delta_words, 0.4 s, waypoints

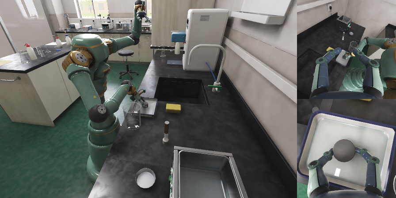R -31 526 744, 59 81 8, 13 0 -99, 32, tips 0 -26 96, 0 17 96. L -31 77 952, 17 42 -89, -96 -12 -24, 19, tips 0 16 97, 0 -14 97. Camera 1378, -1 55 84, 100 1 0

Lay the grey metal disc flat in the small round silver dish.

R right 5 up 79 near 13 cw 2 close 15t500534483i500460467 L right 2 down 30 near 9 tipaway 2 ccw 4 tipleft 3t500500500i500499500
